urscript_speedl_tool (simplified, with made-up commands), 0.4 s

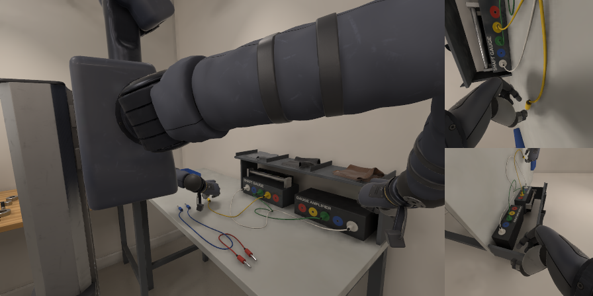R 420 263 515, 68 62 41, -51 0 86, 12, tips 14 28 124, 15 66 125, 7 43 74, -10 40 66, -22 39 60. L -75 403 1007, -24 62 75, -95 0 -30, 11, tips 15 -28 125, 15 -65 125, 6 -43 74, -10 -40 66, -21 -40 59. Base. Camera 432, 0 15 99, 100 2 0

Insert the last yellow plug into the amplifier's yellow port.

right: speedl(in_tool([0.000, 0.000, 0.000, 0.00, 0.00, 0.00]), a=5)
right: rq_move(222)
right: set_thumb([0.000, 0.000, 0.000])
right: set_index([0.000, 0.000, 0.000])
right: set_middle([0.000, 0.000, 0.000])
right: set_ring([0.000, 0.000, 0.000])
right: set_little([0.000, 0.000, 0.000])
left: speedl(in_tool([0.019, 0.001, 0.029, 0.00, 0.00, 0.00]), a=5)
left: rq_move(223)
left: set_thumb([0.000, 0.000, 0.000])
left: set_index([0.000, 0.000, 0.000])
left: set_middle([0.000, 0.000, 0.000])
left: set_ring([0.000, 0.000, 0.000])
left: set_little([0.000, 0.000, 0.000])
set_base([0.000, 0.000, 0.000])
